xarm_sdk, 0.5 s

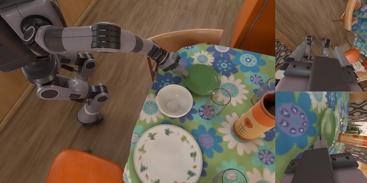R 569 -484 25, 58 -59 -57, 41 -40 82, 4. L 404 -1 270, 0 0 -100, 0 -100 0, 94. Camera 223 -879 775, 12 47 -87, 91 -40 -9
right.set_servo_cartesian([568.9, -483.7, 25.4, 124.6, 0.6, 45.0])
right.set_gripper_position(32)
left.set_servo_cartesian([403.7, -1.1, 270.2, 180.0, 0.0, 0.1])
left.set_gripper_position(850)

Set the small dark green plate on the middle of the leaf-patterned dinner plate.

right.set_servo_cartesian([569.0, -483.9, 32.7, 122.6, 0.3, 44.9])
right.set_gripper_position(0)
left.set_servo_cartesian([403.8, -1.2, 270.3, 180.0, 0.0, 0.1])
